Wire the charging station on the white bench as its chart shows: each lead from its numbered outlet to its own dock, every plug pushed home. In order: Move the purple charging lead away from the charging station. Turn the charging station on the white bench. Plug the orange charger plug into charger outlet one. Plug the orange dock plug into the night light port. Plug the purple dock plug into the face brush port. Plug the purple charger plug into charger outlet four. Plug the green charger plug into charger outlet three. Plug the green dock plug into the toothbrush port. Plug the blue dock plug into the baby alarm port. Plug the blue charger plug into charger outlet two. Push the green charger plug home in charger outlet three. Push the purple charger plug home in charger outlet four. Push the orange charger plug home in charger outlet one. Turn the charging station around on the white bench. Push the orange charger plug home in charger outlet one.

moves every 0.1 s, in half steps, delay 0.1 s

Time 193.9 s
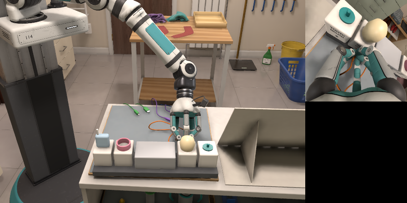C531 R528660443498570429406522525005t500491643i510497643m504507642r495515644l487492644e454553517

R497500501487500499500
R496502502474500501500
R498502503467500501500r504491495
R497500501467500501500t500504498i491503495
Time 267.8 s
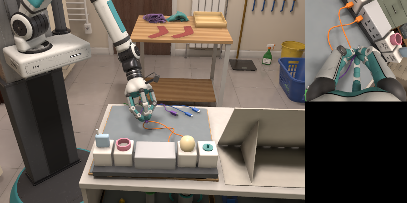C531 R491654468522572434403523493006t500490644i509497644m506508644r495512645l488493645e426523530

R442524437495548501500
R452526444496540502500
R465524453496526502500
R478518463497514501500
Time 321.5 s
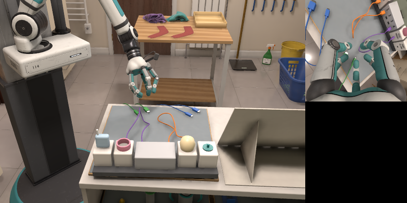C531 R493651510531575441405520475045t500469647i529490646m518525646r482525646l470491646e420516548

R498548508
R498542503
R497528501
R498514499
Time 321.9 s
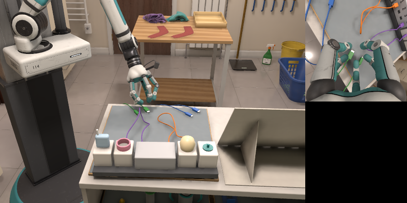C531 R493661511531576443405519474045t500469647i529490646m518525646r482525646l470491646e427521548

R497506498
hold
hold
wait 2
R496508502500502500500t500502500i499501500m500499500r500499500l501500500
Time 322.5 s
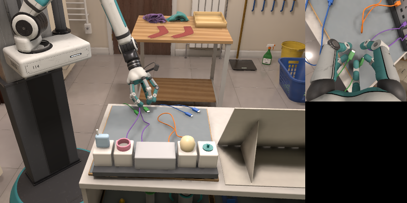C531 R493662511531576444405520474045t500469647i529490646m518525646r482525646l470491646e429523548

R495520504500504500500t500501500
R497524501t500504498i494502498m497495498r503495498l505502498
R500518496t500501500i499500500m500500501r501500500l500500501
R499510497t500504501i497501501m498498501r502498501l503501501
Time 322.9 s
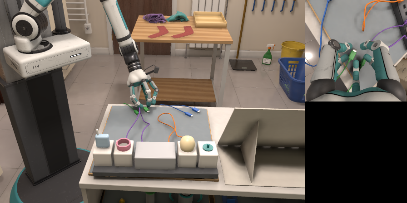C531 R493666512530576443405519476043t500471646i527491646m518524646r482524646l472491646e432525548

R496506502501500498500t500504501i498501501m497497501r502497501l503501501
R494502506i496501500m497496500r505493500l507502500
R494504506t500506500i495502500m496495500r503495500l505502500
R496504507t500505500i495501500m497496500r499500500l499500500
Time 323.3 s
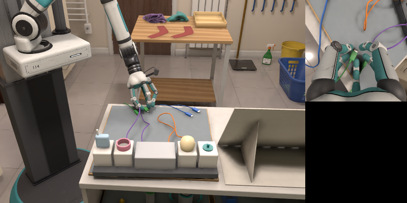C531 R493668512531576443405520476034t500476647i524492647m515520647r486521647l476491646e433526548

R497502505t500505500i495501500m497496500l497501500
R496500502t500505500i495502500m497495500
Rt500502499i498501499m499498499r499497500l501502500
Rt500504498i495502497m496495497r502493498l506504498
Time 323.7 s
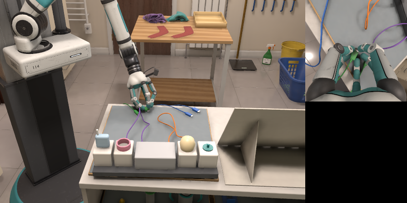C531 R493668513531576443405520476025t500482647i519494647m512516647r488520646l478491646e434527549

Rt500506496i491503494m494492494r505489495l511506495
R497500501t500508495i488504493m493490493r507487493l513507493
Ri491503495
Rt500503498l508507495
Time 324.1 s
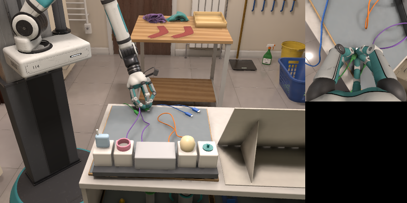C531 R493669513531576443405520476012t500488643i511496642m506509642r493517644l484490644e434527549

Rm498496497
hold
hold
hold
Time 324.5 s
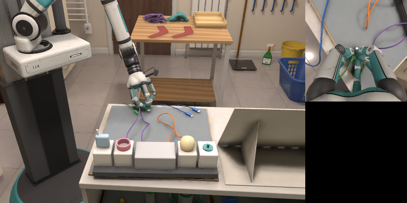C531 R493669513531576443405520476010t500489642i510497642m506509642r494516643l485490643e434527549

hold
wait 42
R497494501
R496488500
R496478500
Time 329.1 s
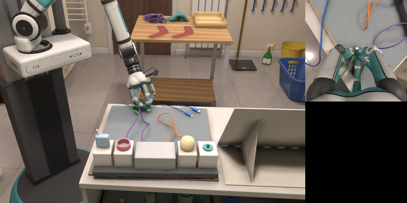C531 R493668513531576443405520476009t500489642i510497642m506509642r494516643l485490643e433527549

R497468498
R498470499
R498482499
hold
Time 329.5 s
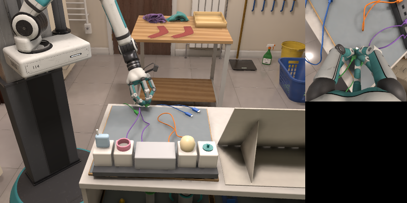C531 R493663513531576443405520476009t500489642i510497642m506509642r494516643l485490643e430523549

hold
hold
R497498501
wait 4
R498490499
R498478499
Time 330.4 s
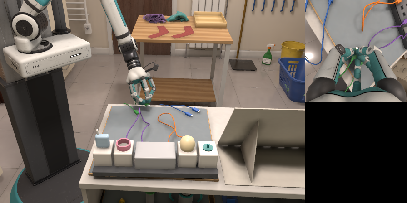C531 R493663513531576443405520476009t500489642i510497642m506509642r494516643l485490643e429523549

R498462496500502500500
R497452489500504500500
R500444469499508497500
R503442448498514496500
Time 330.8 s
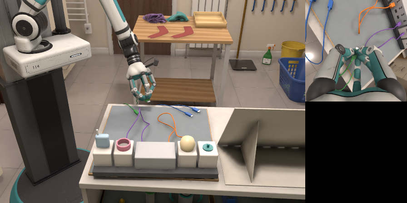C531 R493656511530576443405520477009t500489642i510497642m506509642r494516643l485490643e424519549

R507450422496520495500
R510462406496524495500
R509478398497526498500
R509490396496528500500
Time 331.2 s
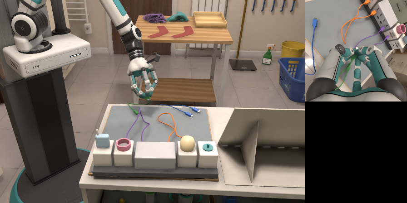C531 R494645496524574438403523490009t500489642i510497642m506509642r494516643l485490643e420516543

R508500393496528500500
R509504391497526498500
R509514396498526499500
R509524403499524502500
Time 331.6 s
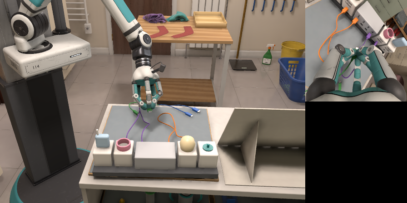C531 R496645472511573433403523509009t500489642i510497642m506509642r494516643l485490643e426522534

R506536415499520502500
R503542429499514502500
R500540449499510502500
R498536464500506500500
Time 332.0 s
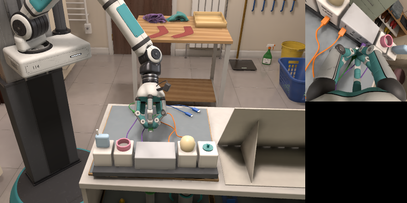C531 R498653453499573432405521524009t500489642i510497642m506509642r494516643l485490643e434533524

R499530478
R498526487
R499516495t500503499m497495498r501489496l508508496
R498510496
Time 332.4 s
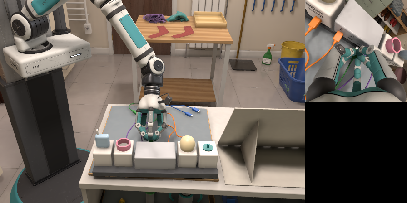C531 R498660447497573432406521527009t500489642i510497642m506509642r494516643l485490643e437539519

hold
Rt500504498i494502497m497494496r502489495l508509495
hold
hold
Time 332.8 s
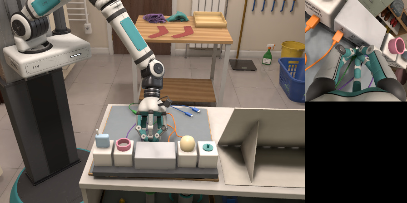C531 R498662447497573432406521527009t500489643i510497642m505508642r495516644l486489644e438540519

Ri494502497r502489495
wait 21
R498496499
R498494496
R497496493
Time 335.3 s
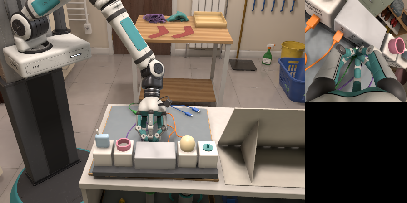C531 R498662447497573432406521527008t500490643i510497642m505508642r495516644l486489644e438540519

R497498493
R499498495
R499496495
hold
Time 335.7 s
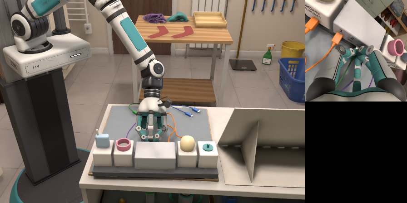C531 R498661446497573432406521527008t500490643i510497642m505508642r495516644l486489644e438540518

R498498496
R498498496
R498498496
hold
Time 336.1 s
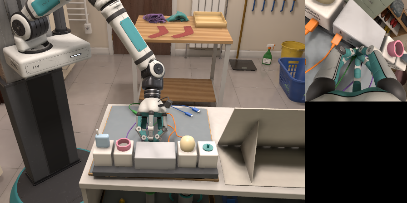C531 R498661445497573432406521527008t500490643i510497642m505508642r495516644l486489644e438540518

R497498498
hold
hold
hold
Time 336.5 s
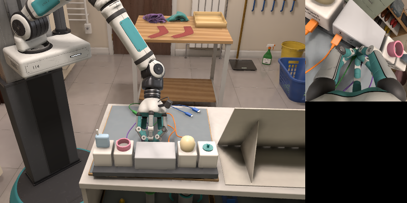C531 R498661445497573432406521527008t500490643i510497642m505508642r495516644l486489644e437540518

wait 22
R497498498
R498498496
R498498496
R498498496
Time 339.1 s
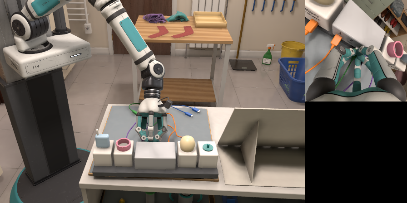C531 R498661444497573432406521527008t500490643i510497642m505508642r495516644l486489644e437540518

Rl509509495
R498498496
hold
Rr502488495
hold
Rm497494496
Rr502488494
R497498498495500501500
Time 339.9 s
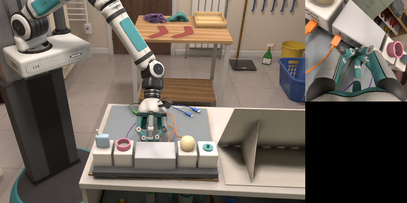C531 R498661444497573432406521527008t500490643i509497642m505508642r495516644l486489644e437541517

R497498498488500500500
R498498499484500500500
R497496498481500500500
R497498498483500501500
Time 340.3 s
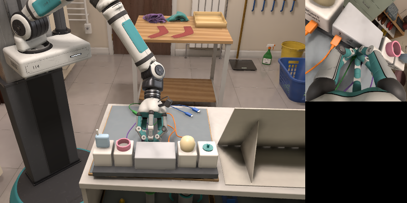C531 R498661444497567426406523525008t500490643i509497642m505508642r495516644l486489644e439542518

R497500498484500500500
R498498496488500500500m497494497
hold
hold
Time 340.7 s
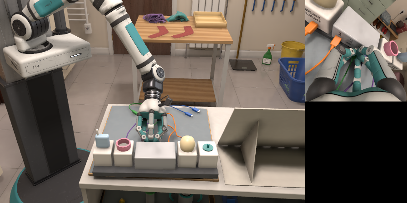C531 R498661444497560420406525523008t500490643i509497642m505508642r495516644l486489644e441544520

R498498496498500499500i494502496
hold
Rm497494496
hold
R496498495t500510495i486504491m492488490r507482489l516512489
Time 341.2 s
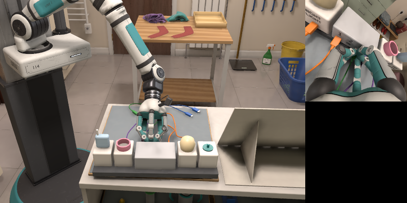C531 R498661444497560420406525523008t500490643i509497642m505508642r495516644l486489644e441544520

Rt500513492i482506487m490484486r510478484l521514484
R496500495t500513492i481506487m489484486r510477484l521514484
R497502493i481505487m489483486l521515484
hold
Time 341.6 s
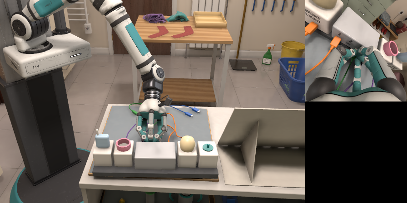C531 R498661444497560420406525523006t500492642i508498642m504508642r495515644l487489644e441544520

R499502495r510478484
R499504495
hold
hold
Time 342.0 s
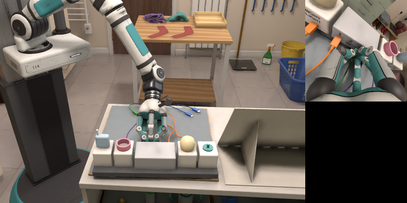C531 R498661444497560420406525523006t500492642i508498642m504508642r495515644l487489644e441545520

R497502493
Rt500519486i474508477m484476476r515471475l529518475
R496502491t500520484i472508474m483475473r516469472l530519472
Rt500521484m483474473l531519472
R494502490r516469472
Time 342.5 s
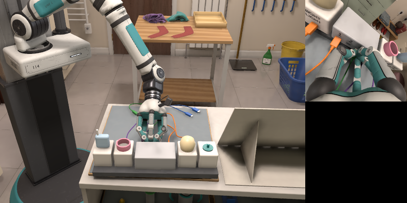C531 R498661444497560420406525523004t500493642i507499641m504508642r496514643l488489643e441545520

R496502488
R497502486t500518485
R497502486i472507475
R495502485
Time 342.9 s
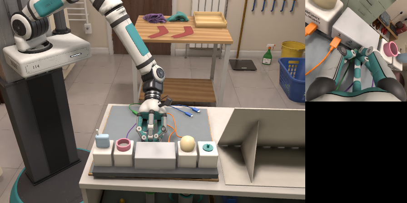C531 R498661443497560420406525522004t500494641i508499641m504508642r496514643l489488643e441544519

R496504484
hold
hold
hold
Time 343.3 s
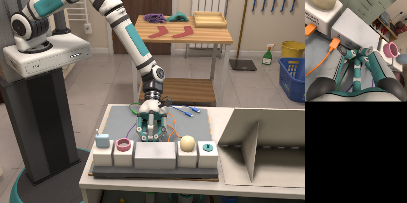C531 R498661443497560420406525523003t500494641i508500641m503508642r495514643l489488643e441545519

hold
R493500491493500500500t500514490i477505482m487478481r513474479l524518480
R494498494488500500500t500508495i484503489m491484488r509480487l517515487
R495496497486500501500t500503498i490501494m495490493r505486492l511513492
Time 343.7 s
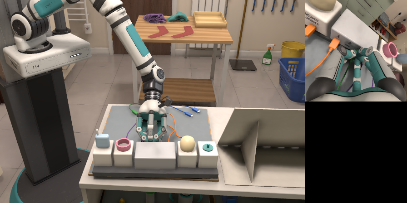C531 R498661443496558418406525522003t500494641i508499641m503508642r495514643l489488643e441545519

R497492498486500501500t500501499i494500497m497493496r503489495l507511495
Rt500501500i496500498m499495498r502491496l505511497
R495494497t500500501i497500499m500497499r501492497l504510497
R497498501500500500500t500500501i498500499m500498499r501492497l504509497
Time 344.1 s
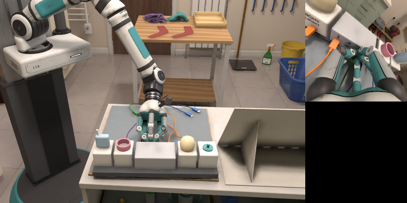C531 R498660443496552415406527520007t500491643i510498643m504508643r494515645l487488645e443547520

Rt500501500i497500499m500497499
Rt500502499i496501499l505509497
hold
Ri495501498m499496498
R496498500t500501499i497500498m499497499r501492497l504509497
R497496505498500499500t500501500i498500499m500498500r500493498l503509498
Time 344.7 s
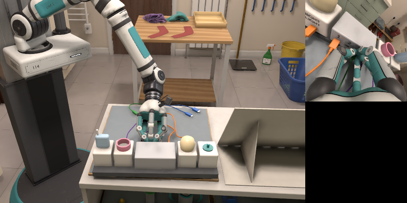C531 R498660443496552415406526521008t500490644i510497644m504508643r494516645l486488645e443547520

R497494510t500501500m501499500l503508498
Rt500500501i498500500r500493498l503508498
Rt500501500l503508498
hold
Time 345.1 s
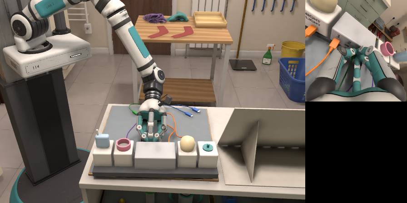C531 R498660444496552414406527520009t500489646i511497645m505509644r493516646l485488646e443546521

R497496505500498500500
hold
R497496505500500500500m500499500r500493498
hold
Rt500501499i498500499l504505498
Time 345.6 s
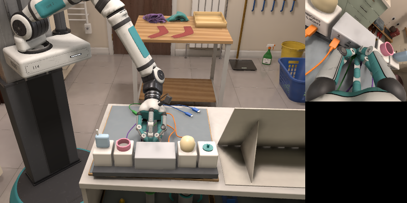C531 R498659444496551414406527520010t500489646i511497645m505509644r493516647l485489646e443546521

Rt500497500i502499500m503502501r499496498l501504499
R499494506t500489501i509497501m507508502r494502499l495502500
R498492508t500484501i515495501m511513502r491506499l490500500
R498488511t500486501m509512502r491507500l490500500
R498486511i509497501m506508501r492506500l490501500
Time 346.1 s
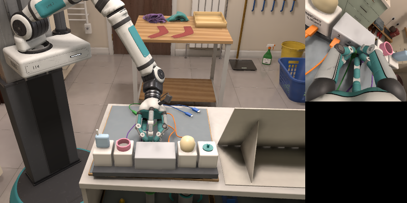C531 R498659445496551414406527520024t500480646i518495646m510515646r489518646l481489647e443545522

R497486512r496504501l495502500
R497484517r499501501
R498480522r501500500
R501466526r501499500l501501500
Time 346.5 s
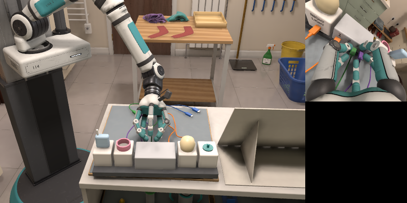C531 R498656448497551414406527520041t500472647i526492646m516523647r482524647l472490647e442543523

R500456528
R498466520
hold
hold
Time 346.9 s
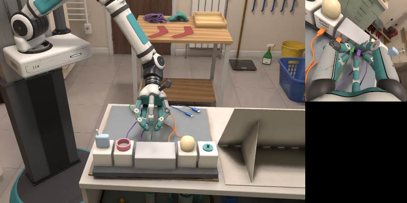C531 R499649453497551414406527520040t500472647i526492646m516523647r483523647l473491647e439538527

R498498499
hold
hold
R497490501
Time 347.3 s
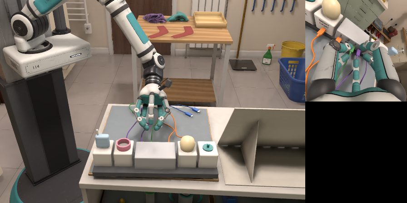C531 R499649453496551414406527520040t500472647i526492646m516523647r483523647l473491647e439538527

R495482504500498500500
R490476517502492501500
R482472534505486503500
R472474558507478504500
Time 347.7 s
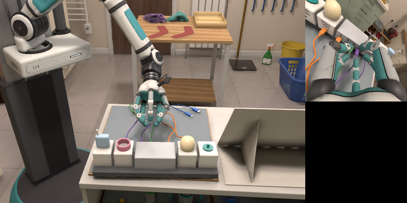C531 R498645455500552415405526516040t500472647i526492646m516523647r483523647l473491647e437535528

R466482580511470504500
R462490591514464504500
R463496594516462505500
R462502596518462506500
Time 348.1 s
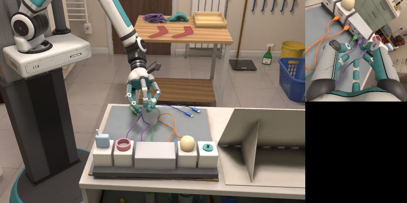C531 R491642473517559421403522495040t500472647i526492646m516523647r483523647l473491647e427522535

R461506598519462504500t500499500i501499500m501501500l499500500
R459512597519464504500
R461520593519466507500
R469528579516470507500
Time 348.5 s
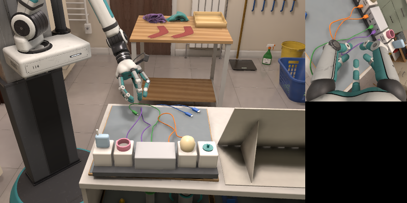C531 R484645494535569437406521471041t500471647i527491646m517523647r483523647l473491647e414513542

R478536561515478506500
R484546539510486506500
R489552522505492503500
R495550509502496501500
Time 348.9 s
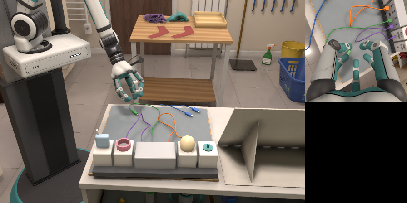C531 R480654507540576448411519460042t500471647i527491646m517524647r483523647l472491647e413512544

R497542501
R498528499
R497514501501500498500
R497504501
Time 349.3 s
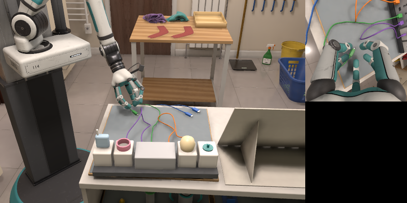C531 R480662507540576449411519459042t500471647i527491646m517524647r483523647l472491647e422517543

hold
hold
hold
R500510496502502501500t500502500i499501500m498498500r501498500l502500500
R505522491502506501500t500505500i496502500m497496500r503496500l505501500
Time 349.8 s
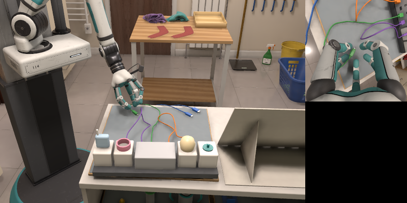C531 R480663507540576449411520459042t500471647i527491646m517524647r483523647l472491647e423518543

R506524490t500502499i498501499m498498499r501498499l502500499
R502518492t500505498i493502497m496494497r504494497l507502497
R497510498t500502500i498500500m498497500r502498500l502501500
R493506503t500506501i496501501m497495501r503496501l504502501
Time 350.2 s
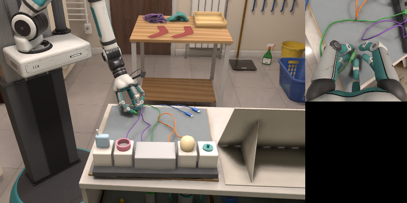C531 R481668505538577449410520461031t500476646i523493645m514519645r486519645l477492645e427522542

R493504508t500507501i494502502m496494501r504495502l506502502
R493504508t500510500i491503500m497496500r506492500l509503500
R494504506t500505500i490503500m496495500r499500500l507503500
R495502504t500505500i495502500m497496500r497501499l497501500
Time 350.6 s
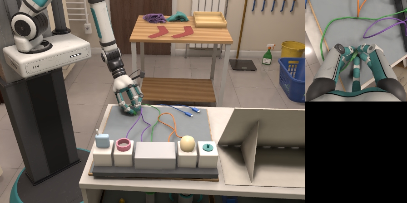C531 R480669507538577449410520461018t500484647i517494647m510514647r492515647l484493647e428522542

Rt500504500i496502500m497496500
Rt500502499i497501498m498497498r501494499l504503498
Rt500504497i493502495m496495495r504490497l509505496
Rt500506496i489503493m494492493r507486494l514507494
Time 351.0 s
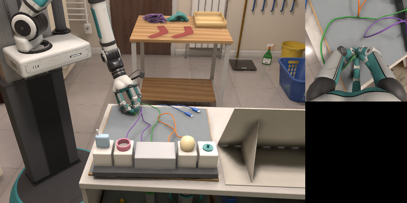C531 R480669507538577449410520461012t500488646i512496646m507510646r492516646l484493646e429523542

Rt500508495i488504492m494490492r507485491l515508491
R498498499r506486492l513508492
Rm495492494
hold
